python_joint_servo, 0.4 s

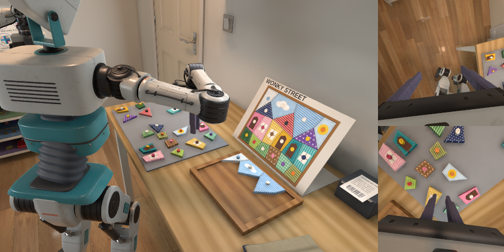R joints 104 109 -106 130 -96 91 -54, 253 -452 849, -1 -1 -100, 97 -26 -1, 30. L joints 116 66 -84 122 -64 109 -89, 332 280 1046, 0 1 -100, 50 -87 0, 128. Torso joints 308. Base. Camera -713 -571 1451, 85 13 -52, 15 -99 0
right.servo_j([1.811, 1.911, -1.852, 2.272, -1.674, 1.593, -0.939])
right.gripper.move(0.030)
left.servo_j([2.033, 1.148, -1.471, 2.127, -1.121, 1.902, -1.553])
left.gripper.move(0.128)
torso.move(0.308)
base.move(0.000, 0.000, 0.000)

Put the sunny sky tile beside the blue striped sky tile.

right.servo_j([1.782, 1.671, -1.868, 2.291, -1.641, 1.524, -0.942])
left.servo_j([2.033, 1.149, -1.471, 2.127, -1.121, 1.901, -1.553])
